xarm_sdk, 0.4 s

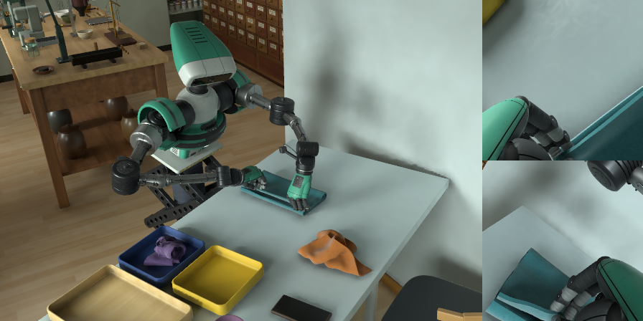R 405 -57 46, 1 42 -91, 3 91 42, 0, tips 15 43 122, 21 58 126, 4 55 125, -13 52 122, -28 53 110. L 613 -53 43, 1 41 -91, 4 91 41, 2, tips 15 -39 124, 21 -56 125, 4 -55 125, -13 -56 122, -27 -56 110. Base. Camera 1496 -1370 1075, -58 66 -47, 77 63 -6
right.set_servo_cartesian([405.4, -56.6, 46.5, 155.0, -0.1, 178.0])
right.set_gripper_position(0)
right.move_thumb(14.9, 43.4, 122.4)
right.move_index(21.4, 57.6, 126.0)
right.move_middle(4.0, 55.5, 124.7)
right.move_ring(-12.7, 51.8, 122.1)
right.move_little(-27.7, 53.5, 109.7)
left.set_servo_cartesian([613.3, -52.9, 43.2, 155.9, -0.1, 177.7])
left.set_gripper_position(15)
left.move_thumb(15.2, -38.7, 124.2)
left.move_index(20.9, -55.6, 125.2)
left.move_middle(4.0, -55.1, 124.8)
left.move_ring(-12.7, -55.8, 122.2)
left.move_little(-27.5, -55.9, 109.5)
base.move(0.0, 0.0, 0.0)

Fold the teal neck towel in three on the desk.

right.set_servo_cartesian([405.2, -57.6, 47.1, 155.0, 0.0, 178.0])
right.set_gripper_position(53)
right.move_thumb(14.8, 34.2, 124.1)
right.move_index(20.9, 60.0, 125.3)
right.move_middle(4.0, 60.8, 125.0)
right.move_ring(-12.7, 59.7, 122.0)
right.move_little(-27.7, 61.6, 109.7)
left.set_servo_cartesian([613.2, -53.9, 44.3, 155.9, -0.1, 177.7])
left.set_gripper_position(100)
left.move_thumb(15.2, -32.5, 124.3)
left.move_index(21.1, -60.9, 125.1)
left.move_middle(4.0, -60.8, 125.0)
left.move_ring(-12.7, -61.7, 121.7)
left.move_little(-27.6, -63.4, 109.5)
base.move(-0.2, 0.1, 0.0)
